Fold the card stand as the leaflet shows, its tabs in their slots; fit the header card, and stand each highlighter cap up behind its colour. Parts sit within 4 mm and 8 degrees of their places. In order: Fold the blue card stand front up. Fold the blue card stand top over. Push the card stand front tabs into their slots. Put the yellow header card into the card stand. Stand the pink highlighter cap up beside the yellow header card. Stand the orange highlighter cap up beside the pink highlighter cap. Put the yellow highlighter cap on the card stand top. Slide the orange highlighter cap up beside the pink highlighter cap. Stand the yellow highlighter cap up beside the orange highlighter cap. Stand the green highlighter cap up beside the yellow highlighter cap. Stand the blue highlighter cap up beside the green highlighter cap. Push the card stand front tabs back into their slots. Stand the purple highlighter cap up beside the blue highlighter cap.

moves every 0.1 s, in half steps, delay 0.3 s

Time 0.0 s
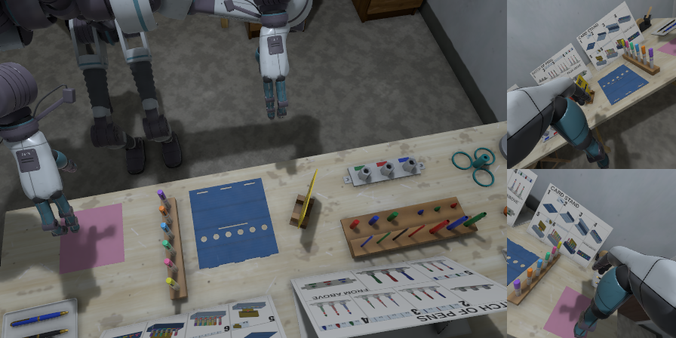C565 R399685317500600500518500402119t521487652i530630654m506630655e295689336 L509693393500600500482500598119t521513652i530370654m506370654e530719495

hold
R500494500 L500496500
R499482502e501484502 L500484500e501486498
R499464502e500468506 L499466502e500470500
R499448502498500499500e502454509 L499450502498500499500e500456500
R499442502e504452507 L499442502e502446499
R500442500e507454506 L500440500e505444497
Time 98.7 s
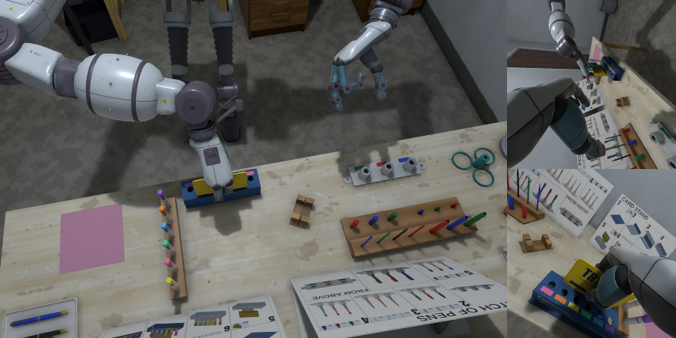C565 R477725340499600499523499403000t522548653i530566654m507565654e359656392 L563680377521565427596500527061t521498653i521386654m508446593e615671522

Rt500500499i500501499m500501499
Ri500501500m500501500
Rt500496500i500505500m500506500
Rt500490500i500511500m500512500
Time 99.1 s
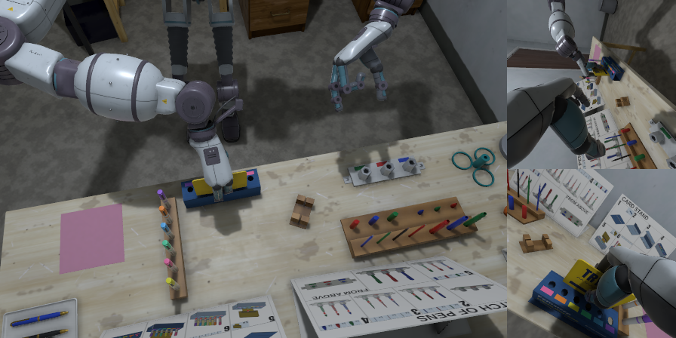C565 R477725340499600499523499403001t521546653i530567654m506567655e359656392 L563680377521565427596500527061t521498653i521386654m508446593e615671522

Rt500488501i500513501m500513500
Rt500490501i500510501m500510500
Rt500495500
hold
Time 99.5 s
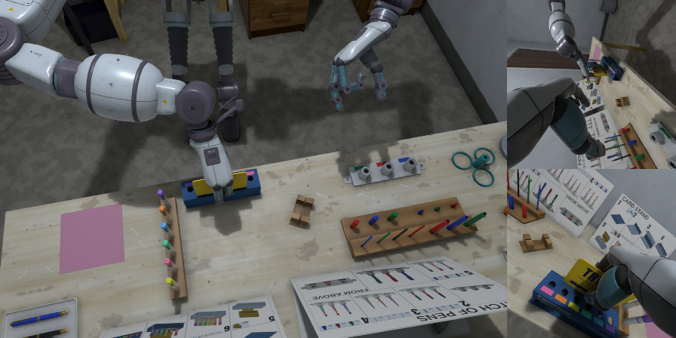C565 R477725340499600499523499403011t521542653i530573654m506573654e359656392 L563680377521565427596500527061t521498653i521386654m508446593e615671522

Rm499501500
hold
hold
hold
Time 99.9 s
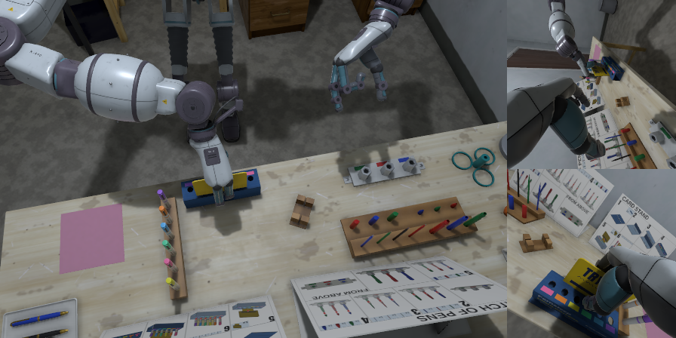C565 R477725340499600499523499403030t521533653i530583655m506583654e359656392 L563680377521565427596500527061t521498653i521386654m508446593e615671522

hold
hold
R498500499
hold
hold
R500502500
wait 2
Rt500499501i499503501m500499500
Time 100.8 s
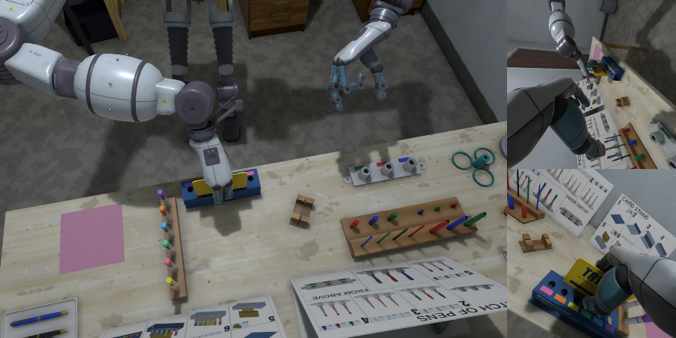C565 R477725340499600499523499403030t521533653i530583655m505583654e359656392 L563680377521565427596500527061t521498653i521386654m508446593e615671522

Rt500489502i498514502m501490493
Rt500473503i496526502m502477473
Rt500466500i493537498m502475454
Rt501467497i496531497m500483455
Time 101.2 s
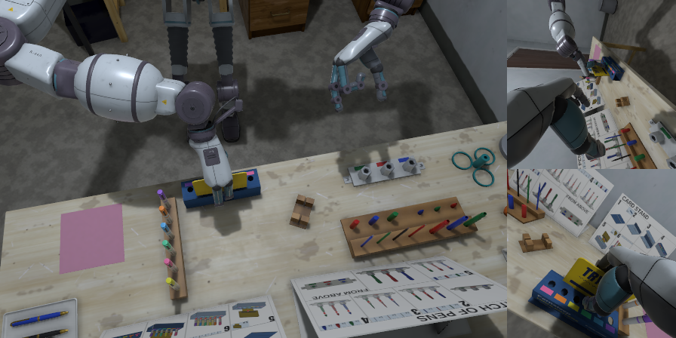C565 R477725340499600499523499403031t521532653i530583655m505583654e359657392 L563680377521565427596500527061t521498653i521386654m508446593e615671522

Rt500478496i497519496m501495469
Ri497507497m501498489
Ri498502499m501500494
hold
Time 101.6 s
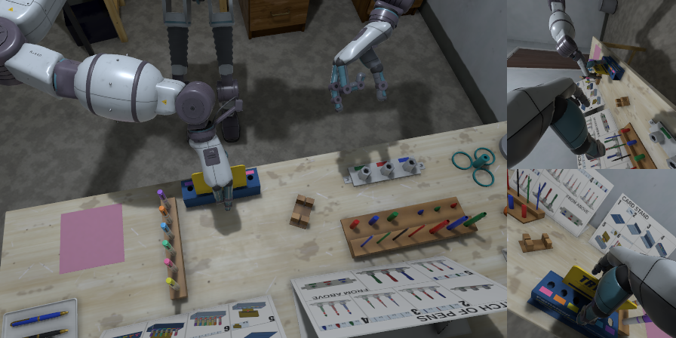C565 R477725340499600499523499403071t521497655i524622655m507555608e359657392 L563680377521565427596500527061t521498653i521386654m508446593e615671522

hold
Rm500500499
hold
hold
